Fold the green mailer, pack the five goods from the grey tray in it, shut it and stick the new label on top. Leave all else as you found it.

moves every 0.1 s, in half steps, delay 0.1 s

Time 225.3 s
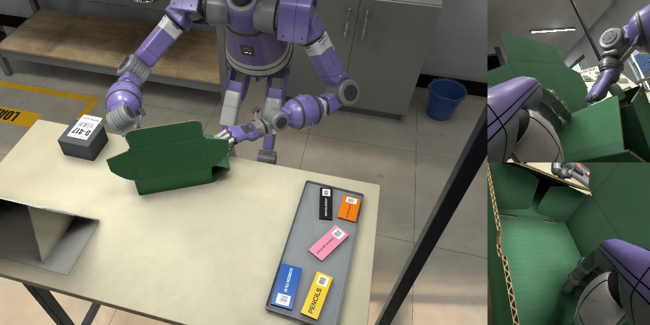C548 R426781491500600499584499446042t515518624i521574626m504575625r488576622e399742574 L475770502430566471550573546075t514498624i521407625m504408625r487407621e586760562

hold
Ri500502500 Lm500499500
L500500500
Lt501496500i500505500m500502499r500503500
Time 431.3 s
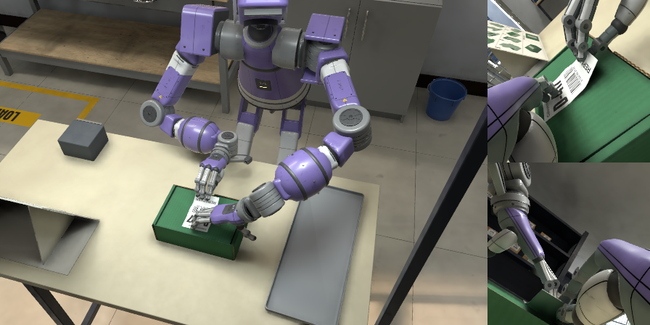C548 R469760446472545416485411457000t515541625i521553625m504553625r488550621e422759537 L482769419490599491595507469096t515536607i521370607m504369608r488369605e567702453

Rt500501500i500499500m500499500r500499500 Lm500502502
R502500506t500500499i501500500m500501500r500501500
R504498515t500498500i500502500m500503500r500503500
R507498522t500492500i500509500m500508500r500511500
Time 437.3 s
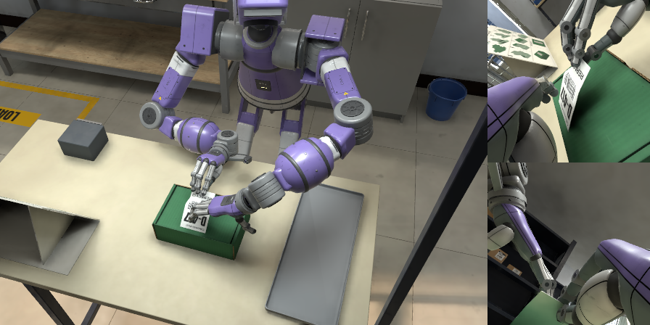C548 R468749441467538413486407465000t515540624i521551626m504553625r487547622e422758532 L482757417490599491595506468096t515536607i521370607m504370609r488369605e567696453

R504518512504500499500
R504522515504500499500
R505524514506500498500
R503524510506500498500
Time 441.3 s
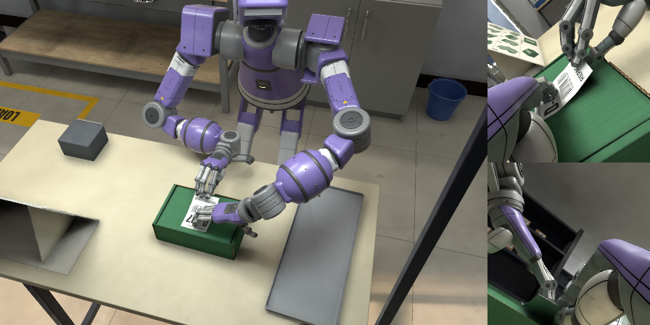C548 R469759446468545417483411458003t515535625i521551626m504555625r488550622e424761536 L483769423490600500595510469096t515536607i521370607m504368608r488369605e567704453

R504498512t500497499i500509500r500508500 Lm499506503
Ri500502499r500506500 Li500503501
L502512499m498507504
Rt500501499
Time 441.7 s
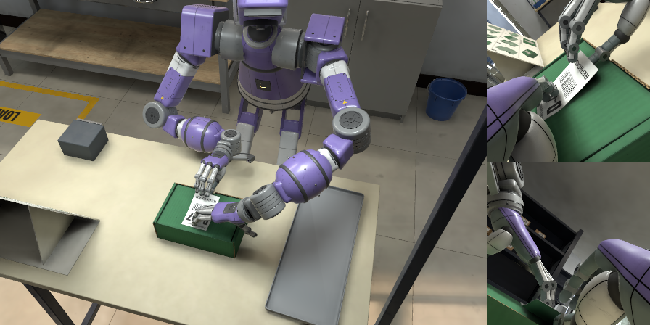C548 R470759448468545417483411458014t515531624i521560626m504560625r488560622e424761537 L483769423490600500594509468096t515536607i522371607m505368607r488369605e567705453

Rt500502500 Lm498508504
hold
Rt500502500
Rt500502500 Li499501501m497508505
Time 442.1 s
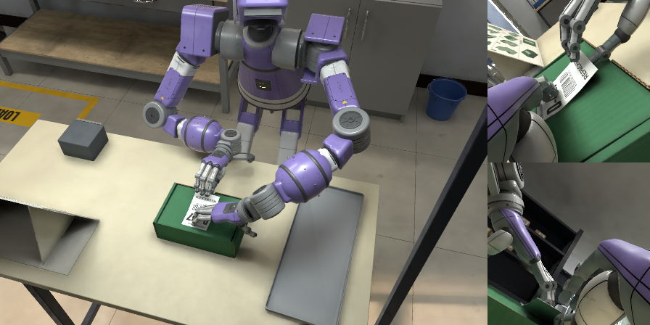C548 R470759448468545417483411458013t515532624i521559625m504560625r488560622e424761537 L483769423490600500594509468096t515536607i521371607m505369607r488369605e567705453

R502500499508500497500 L503514498
R500498497518500494500t500499500i500502500m500502500r500501500 L503516498m497509505
R499498496524500492500t500497500i500503500m500503500r500503500 L503518498e490494497
R498496494524500492500 L503520498e489494499
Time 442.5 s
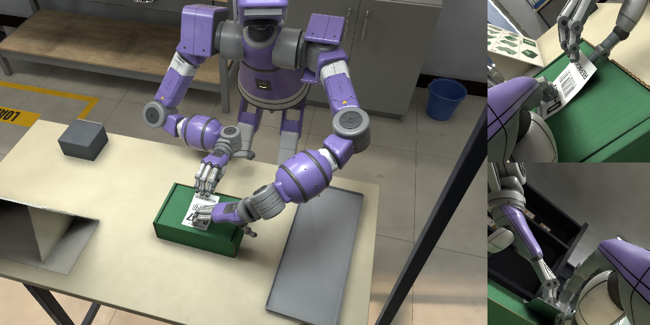C548 R470759448469552421481415451013t514532624i521560625m504561625r488561622e424761537 L483769423490599500594510468096t515536607i521371607m505368607r488369605e567705453

R498496494525500490500t501497500 L503520498m497510506
R498496494525500490500i500502500m500501500
R498500494525500490500i500503500m500502500r500502500e500496480 Lm497511507
R497498492524500489500e499494476
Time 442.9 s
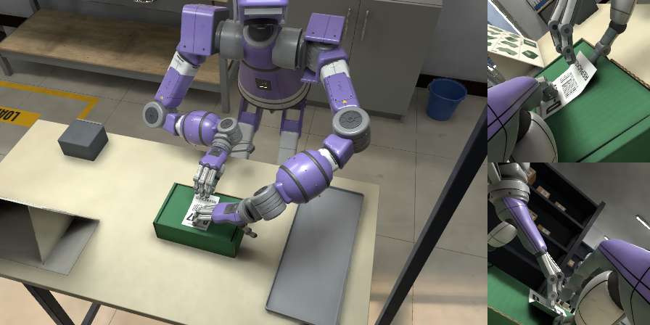C548 R470759447474568431475426437019t515529624i521563625m504563625r488563622e424760535 L483770423489599500594511468096t515536607i521370607m504368607r488369605e567704454

R497498492524500489500 Lm497512508
R497498492524500492500m500501500r500501500 Li500502502
R497498492524500492500t500498500i500502500m500502500r500502500 Lm497513508
R497500492525500490500
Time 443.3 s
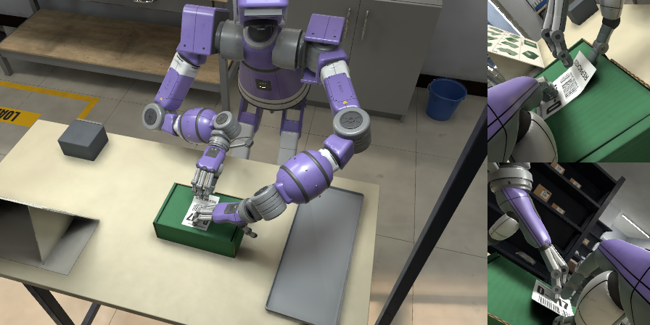C548 R470759447479581446470442424022t515528624i521565625m504565625r488566622e425759529 L483770423489599500594511468096t515536607i521371608m504368608r488369605e567705453

R497502492525500490500 Lm497514507
R497502492525500490500
R498500494519500492500 Li501501501m497514507
R498500497 Lm497514507
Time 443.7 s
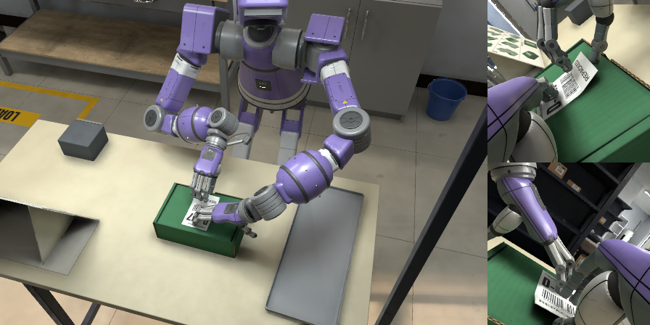C548 R469760446485590459467456416025t515527624i521567625m504566625r488567622e426758526 L483770423488599500594511468096t515536607i521371608m504368608r488369605e567705453

Lm497515507
Li500501500
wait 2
Lm496515507
R498502494
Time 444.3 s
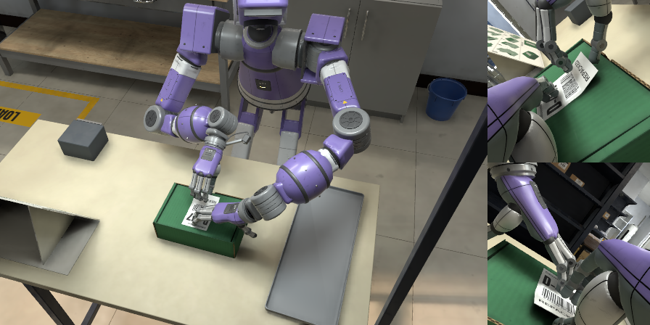C548 R469759446485591461467458416025t515527624i521567625m504566625r488567622e427758525 L483770423488599500594511468096t515536607i521371607m504369608r488369605e567705453

Lm496516508
hold
Li501500500
hold
Lm497516508
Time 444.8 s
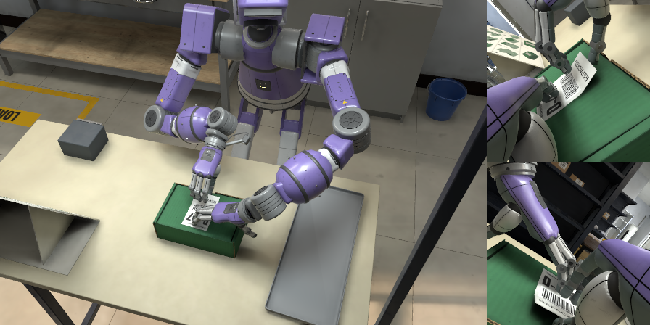C548 R469760446485591461467458416025t515527624i521567625m504566625r488567622e427758524 L483769423488599500594511468096t515536607i521371607m504369608r488369605e567705453

R500502500e496496498 Lm497517508
R501502504e494496499
R502500506
R502502506 Li500499500
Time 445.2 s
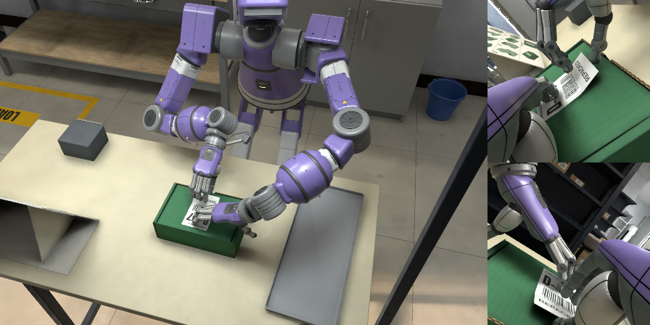C548 R469760447485591460467458416025t515527624i521567625m504566625r488567622e426757524 L483769423488599500594511468096t515536607i521371607m504369608r488369605e567705453

R501502504
R499502506
R502502506 Lm497518508
R502502506
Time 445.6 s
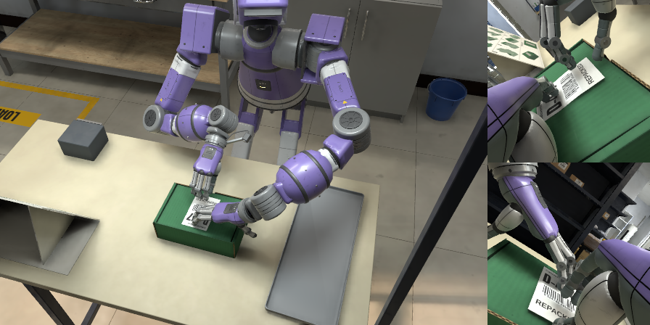C548 R470760448485591460467458416025t515527624i521567625m504566625r488567622e426757525 L483769423488599500594511468096t515536607i521370607m504369608r488369605e567705453

Li499501500
hold
Lm497518508
hold
R499498498t500498500i500502500m500503500r500503500
R489484499504496499500
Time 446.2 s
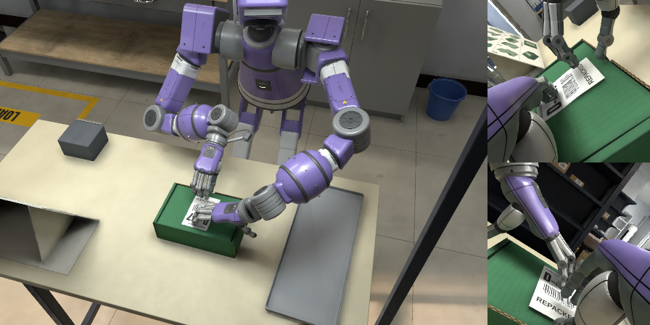C548 R470760449485591461467458416025t515527624i521567625m504566625r488567622e426758525 L483769424488599500594511468096t515536607i521371607m504369608r488369605e567705453

R474466500508494497500t500497500i500503500m500503500r500503500
R454454500510492497500t500494500i500506500m500505500r500505500 Lm497519509
R440452504512492496500t500496500i500503500m500503500r500503500 L505518496
R426454506512494496500t500492500i500507500m500507500r500507500e443458514 L505510496
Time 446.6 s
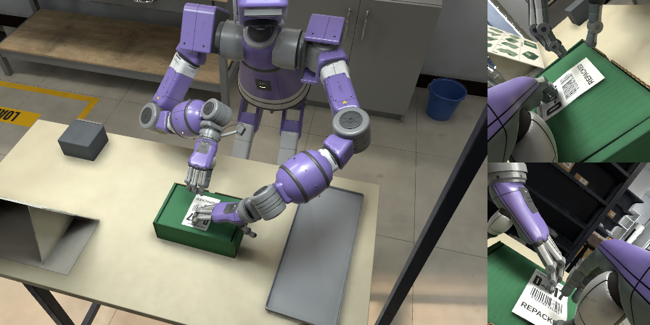C548 R464752450488593465470463412035t515522624i521572625m504572625r488572622e420753525 L483769424488599500594511468096t515536607i521371607m504369608r488369605e567705453

R423462509510498497500t500497500i500502500m500503500r500502500e443460524 L505502496
R419468510509500498500t500493500i500507500m500507500r500507500e446462532 L505492496
R420472511509500498500t500498500i500502500m500502500r500502500e450464536 L505486504497498490500m499515506
R420472511509500495500t500493500i500507500m500507500r500507500 L513490530496498488500m500510503
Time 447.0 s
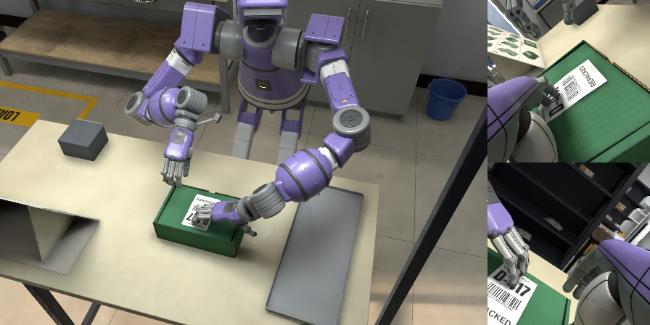C548 R448745452491595471471470409047t515516624i521578625m504578625r487578622e408745531 L483767423491600500594509468096t515536607i521371607m501379613r488369605e567702453

R417472511509500495500t500498500i500502500m500502500r500502500 L519498551494498489500m501504501
R419474512509500498500t500493500i500507500m500507500r500507500 L513510540
R423476512507500499500t500498500i500502500m500502500r500502500 L505520516m501497500
R438482508506500498500t500493500i500507500m500507500r500507500 L502528503m502495499e492504499
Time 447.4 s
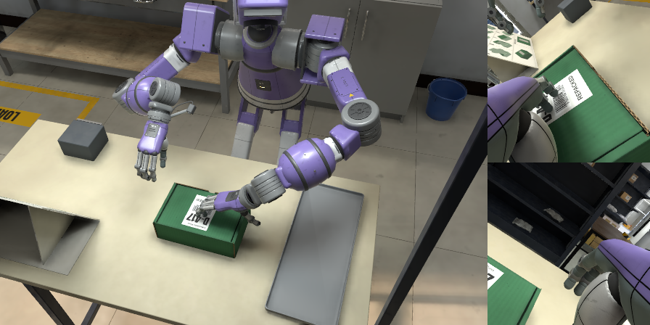C548 R433740455493597477471476407055t515512624i521582625m504582625r487583622e402739537 L486766430494600497595504469096t515536607i521371607m501384614r487369605e572698454

R457488503t500491500i500508500m500508500r500508500 L502530503501502494500m502491498e489504499
R477494500 L500530503m503490498
R490500500i500504500 L496526505m504490498
L498516504m504496500
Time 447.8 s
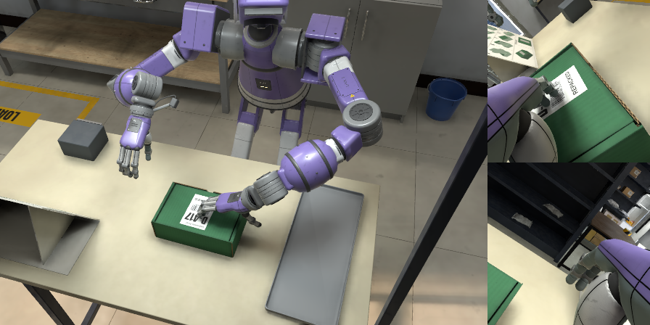C548 R424737456495598479471479407075t515502624i521591625m504592625r487592622e398734543 L486769430493600497595506470096t515536607i521371607m502371608r488369605e573700454

L498506504
L500492503i501500501m503502503
R502500499502500499500 L502482509i501501501
L512480539498502491500m501503503
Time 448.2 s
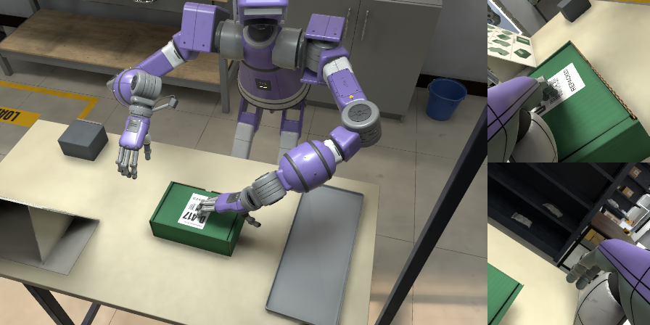C548 R423737456494598479471479407076t515501624i521592625m504592625r487592622e398734543 L486768431494600497595505469096t515536607i520370607m505367607r488369605e572699454

R500500500 L521488562497500490500m499501500e525456506
L515504549m498501499e516470505
L508516519e503496500
L500518500e497508500
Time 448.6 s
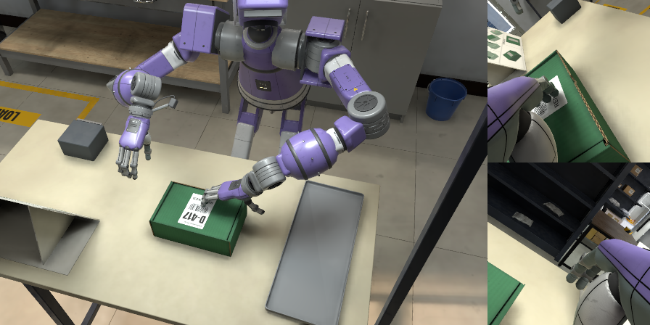C548 R424737456495598480471480407076t515501624i521592625m504592625r487592622e398735542 L489767440500600496595499469096t515536607i521371608m505370609r488369605e576692455

L500520500e496512498
L500518500e493506498
hold
L500510500m499502503
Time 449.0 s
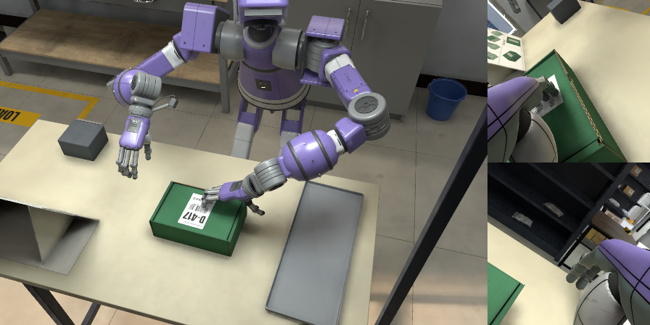C548 R424737456495598480471480407076t515501624i521592625m504592625r487592622e398735542 L489768440497600496595501469096t515536607i521370607m504368606r488369605e577694455

L500504500m499503504
L500492500
L497480500m500504504
L492470499497500490500
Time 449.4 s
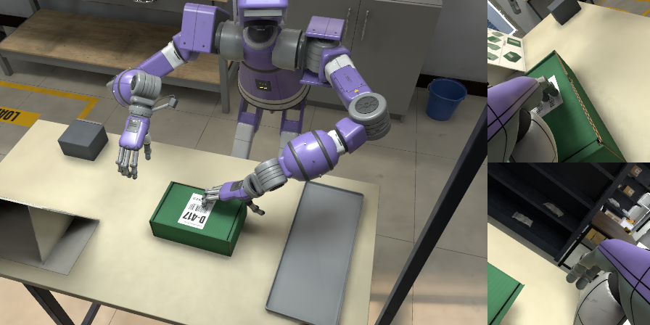C548 R423737456495598480471480407076t515501624i521592625m504592625r487592622e398735542 L489768440498600496595501469096t515536607i521371607m504368608r488369605e577694455

L489468499496500488500m500500499
L492478499
L497492500499500496500
Lm500499499
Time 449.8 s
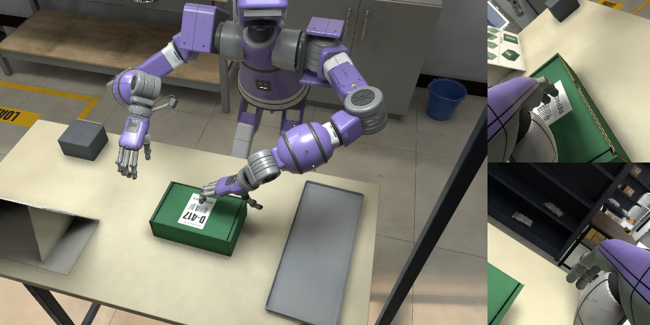C548 R423737456495598480470479407076t515501624i521592625m504592625r487592622e398735542 L487762440504600494595495469096t515536607i521371607m504371609r488369605e573688455

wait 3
R501500502
L498500501
hold
hold
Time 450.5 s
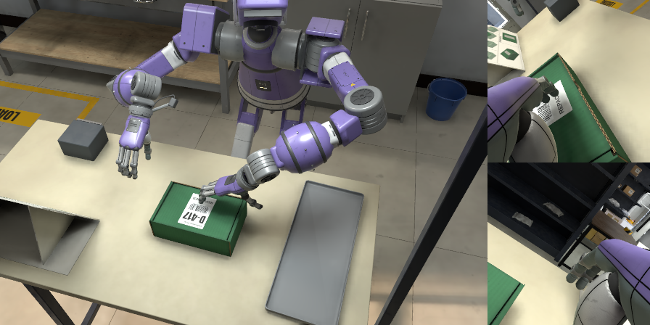C548 R424737456495598480471480407076t515501624i521592625m504592625r487592622e398735542 L487762440505600494595494469096t515536607i521371607m504370608r488369605e573688455

hold
L478500507498502497500
L457500513497502492500e449482494
R498500501 L453504514497502492500e445484494
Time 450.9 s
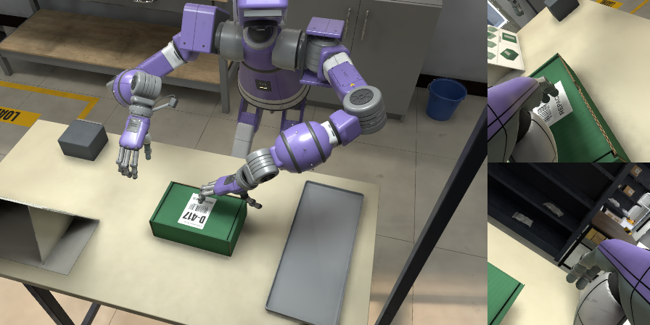C548 R424737456495598480471480407076t515501624i521592625m504592625r487592622e398735542 L486762440505600494595493469096t515536607i521371607m504370608r488369605e571688454

L463508511e458492497
L484518505499500498500
L500522503
L506522501
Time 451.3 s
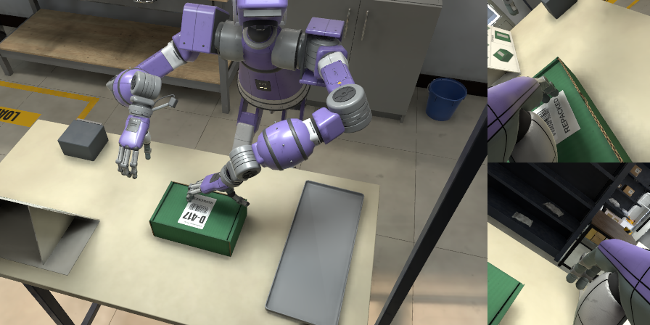C548 R423737456495598480471479407076t515501624i521592625m504592625r487592622e398735542 L479764442509599492594489468096t515536607i521371607m504370608r488369605e562686454

L507516499
L507516499
L506516498m501502503
L503510500
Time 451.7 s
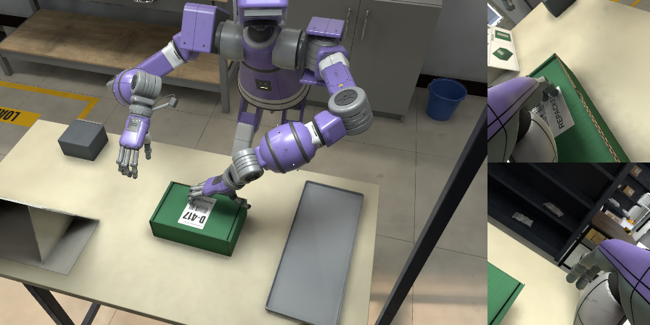C548 R424737457495598480471479407076t515501624i521592625m504592625r487592622e398735542 L480766442507599492594491469096t515536607i521370607m503368606r488369605e564688454

L498504501m501504504
L495492504m500505504
L490482497m501505504
L483482465
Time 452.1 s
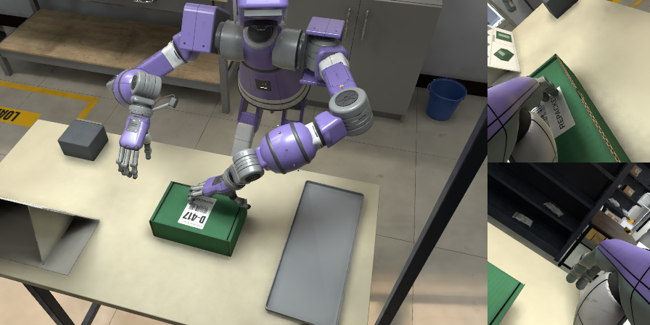C548 R424737456495598480471480407076t515501624i521592625m504592625r487592622e398735542 L479766442507599493594491469096t515536607i521371607m504369608r488369605e564688454

L475490436m500499500e459518496
L484508447m499498498
L494518476
L506522495
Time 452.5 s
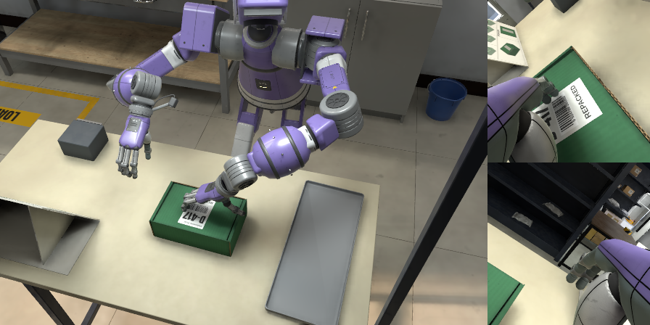C548 R423737456495598480470479407076t515501624i521592625m504592625r487592622e398734542 L475764433509599492594489468096t515536607i521371607m504371610r488369605e558690453

L509518498
L509518498
L506516498
L503512500m500504504
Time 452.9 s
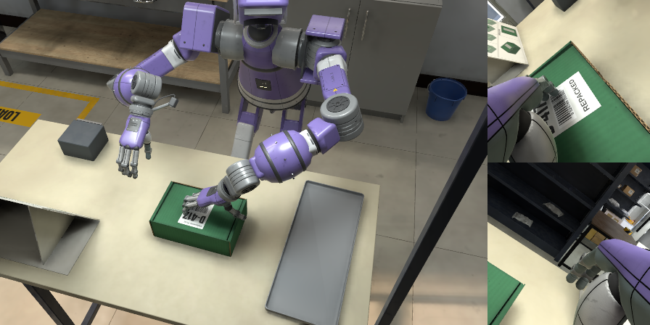C548 R424737457495598480471479407076t515501624i521592625m504592625r487592622e398734543 L476766433507599492594491468096t515536607i521370607m504367605r488369605e559693453

L498504501m499505505
L497492502
L492482496499500493500m499505505
L483484465m499505504
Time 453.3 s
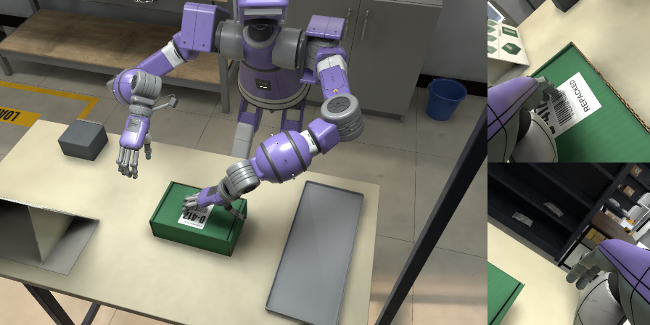C548 R424737456495598480471480407076t515501624i521592625m504592625r487592622e398734543 L476765433507599493594491468096t515536607i521371607m504368608r488369605e559692453

L474490437m500501500e446514502
L484508447m501498498
L496520478
L506520495
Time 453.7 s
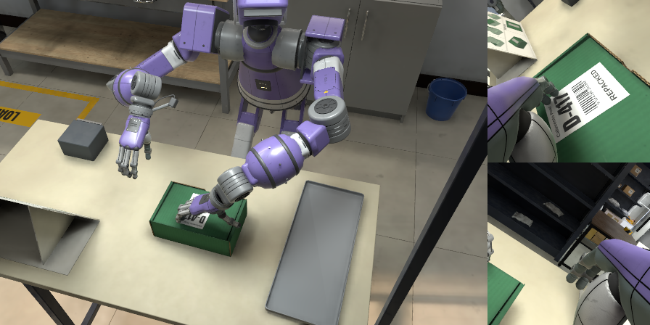C548 R423737456495598480470480407076t515501624i521592625m504592625r487592622e398735542 L472764424509599493594489468096t515536607i521371607m504372610r488369605e551694453

L509522498m499499500
L506520498
L504518499m499502502
L503514500m499504503
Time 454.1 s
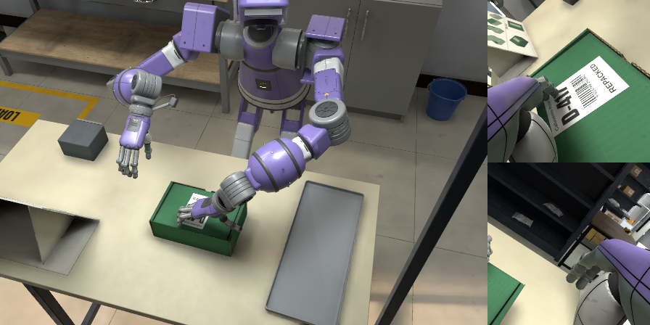C548 R424737457495598480471479407076t515501624i521592625m504592625r487592622e398735542 L473766423506600493594492468096t515536607i521370607m505367606r488369605e552697453

L500508503
L495494504m498505504
L494482502m499505505
L508478497499500496500m499504504
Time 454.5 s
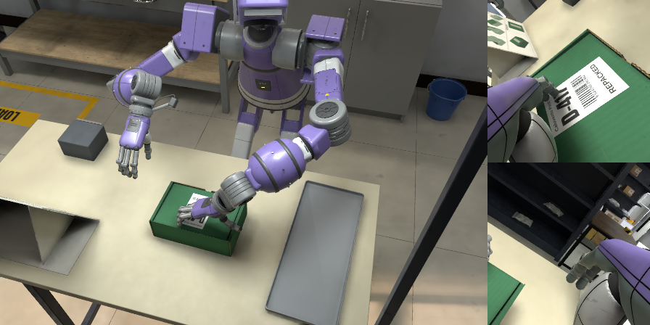C548 R424737456495598480471480407076t515501624i521592625m504592625r487592622e398735542 L473765423507600493594491468096t515536607i521371607m504369607r488369605e552696453

L522482493500500500500m501500500
L522490493m501498498
hold
hold
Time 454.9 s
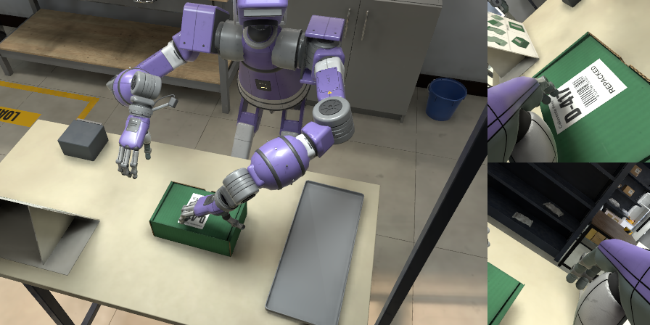C548 R424737456495598480471479407076t515501624i521592625m504592625r487592622e398735542 L476762422508599493594490468096t515536607i521371607m504371609r488369605e554695453

hold
L522504493501500504500e523500500
L545510486503500508500e543508500
L552514482503498508500e548514500
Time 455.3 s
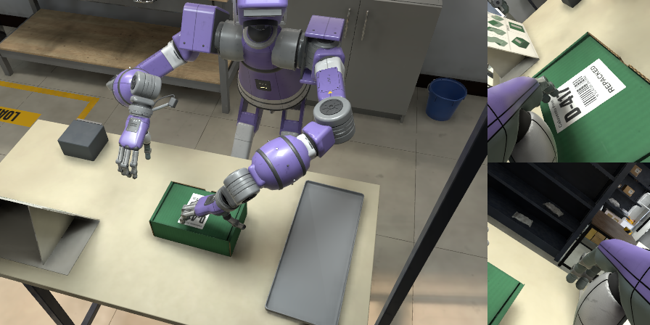C548 R423737456495598480470480407076t515501624i521592625m504592625r487592622e398735542 L477762422507600493594491468096t515536607i521371607m504370608r488369605e556694453

L545516486502500506500e538516501
L525518490
L513524497
L506522498
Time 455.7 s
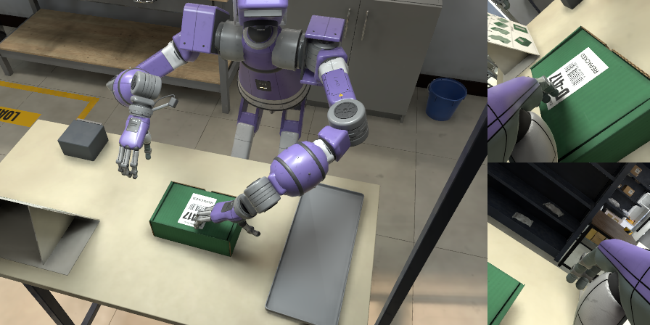C548 R424737456495598480471479407076t515501624i521592625m504592625r487592622e398735542 L486765419502600494595496468096t515536607i521371607m504370608r488369605e563697453

L509520498
L507520499m499502502
hold
L500512500m499505504
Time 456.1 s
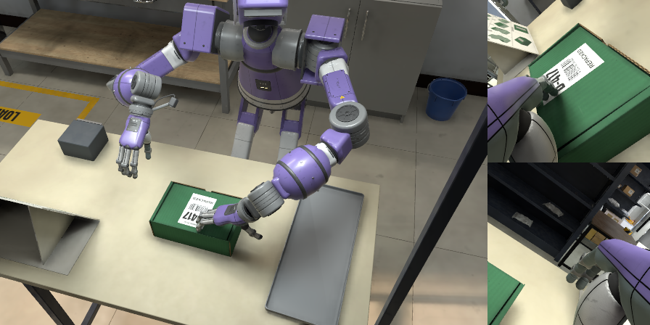C548 R424737457495598480471479407076t515501624i521592625m504592625r487592622e398735542 L487767419500600495595498468096t515536607i521369606m504366605r488369605e565700453

L498506501m499506505
L494494502m499507505
L495484509i500502501
L507484538m499506504
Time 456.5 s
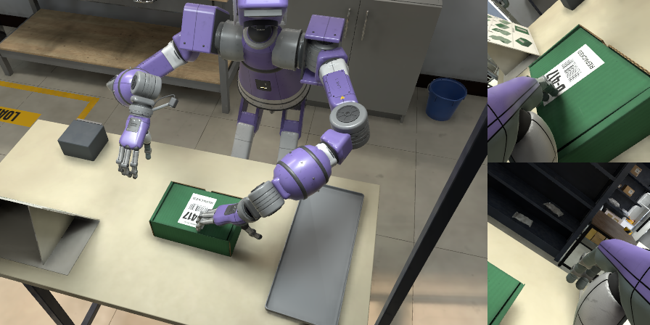C548 R424737456495598480470480407076t515501624i521592625m504592625r487592622e398735542 L486766419501600495595498468096t515536607i521371607m504370608r488369605e564698453

L521492567i500499500m500501501e549466508
L520508552i500499500m501498499e538478506
L512518521m501497498
L506524501
